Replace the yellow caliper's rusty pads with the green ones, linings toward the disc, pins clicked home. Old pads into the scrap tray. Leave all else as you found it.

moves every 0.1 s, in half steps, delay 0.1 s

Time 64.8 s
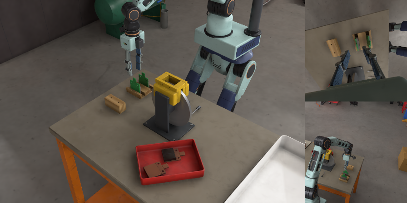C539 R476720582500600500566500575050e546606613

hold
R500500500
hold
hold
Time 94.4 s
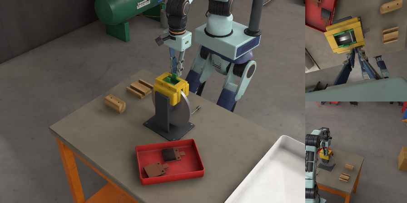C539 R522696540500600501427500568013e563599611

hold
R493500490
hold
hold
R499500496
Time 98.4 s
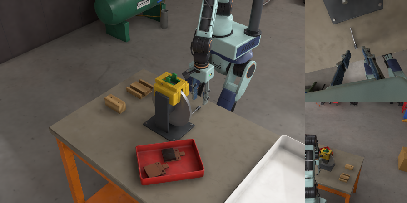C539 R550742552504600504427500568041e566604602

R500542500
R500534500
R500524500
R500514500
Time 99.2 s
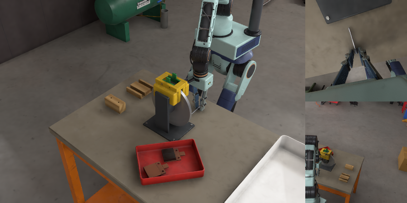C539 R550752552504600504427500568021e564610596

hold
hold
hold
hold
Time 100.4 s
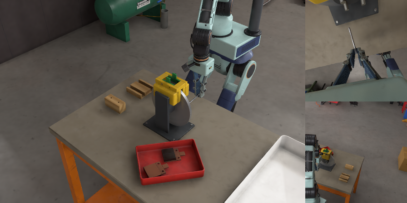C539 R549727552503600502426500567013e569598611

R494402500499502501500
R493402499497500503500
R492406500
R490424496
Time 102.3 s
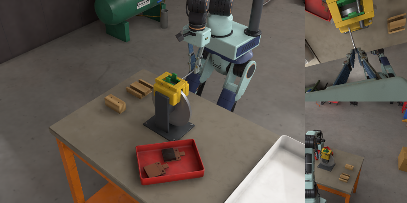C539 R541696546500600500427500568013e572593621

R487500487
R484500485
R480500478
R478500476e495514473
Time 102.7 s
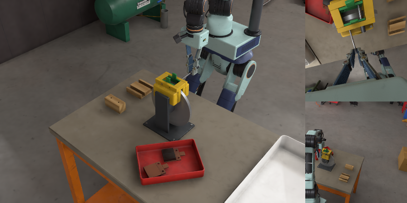C539 R537696543500600500427500568013e569595617

R477500475
R478500473
R476500473
R476500471
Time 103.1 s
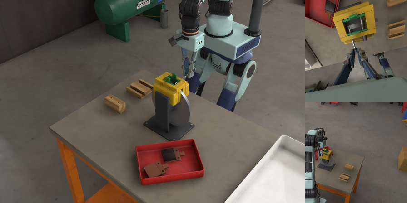C539 R533696538501600501427500568013e568598611

R473500468
R476500473
R480500478
R484500482
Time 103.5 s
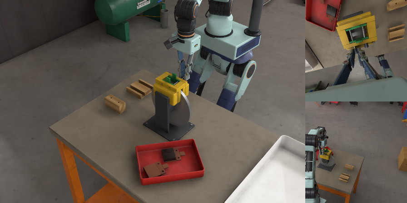C539 R529696534501600501427500568013e566601608

R486500483
hold
hold
hold
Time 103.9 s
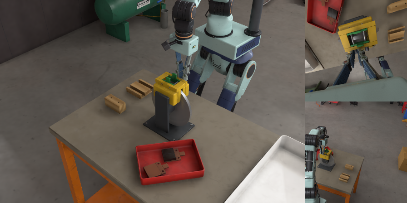C539 R528696532501600501427500568013e564602606

R499500496
R503500500
R504500501
hold
hold
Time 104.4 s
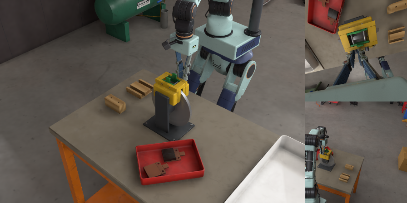C539 R528696532500600500427500568013e565601607

R503500503500500500515
R501500501500500500505
hold
hold
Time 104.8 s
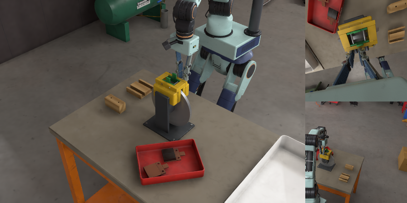C539 R528696532500600500427500568019e565601608

hold
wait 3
R512498514
R522494527500500500540
R523476536500500500540
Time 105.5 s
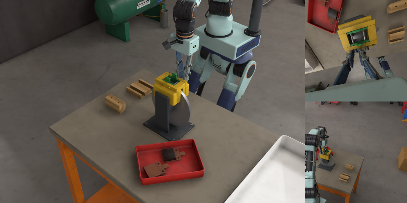C539 R529696534500600500427500568018e567599611

R518456542500500500540
R516438549501500499532
R519426552
R522422544
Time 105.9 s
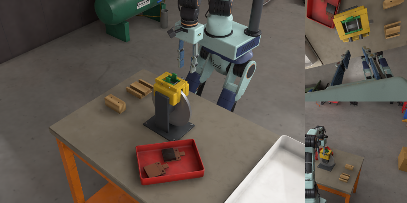C539 R533687543500600499427500568054e570594619

R525426535
R520444522
R513462513
R506482506
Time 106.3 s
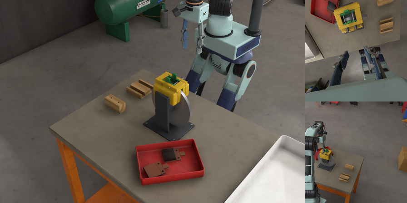C539 R538672551500600499427501568060e575590630

hold
hold
R499500499
hold
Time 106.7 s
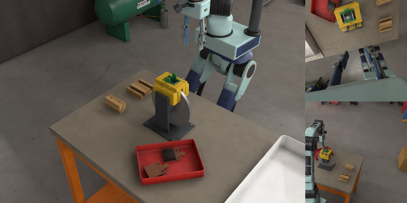C539 R539670551500600500427500568060e575589631

hold
R500500500
hold
hold
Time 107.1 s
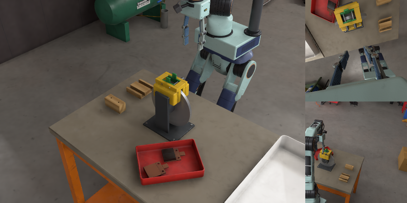C539 R539669551501600500427500568060e575589630

hold
hold
hold
hold
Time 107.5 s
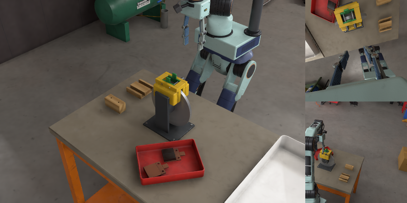C539 R539669551501600500427500568060e575589630

done
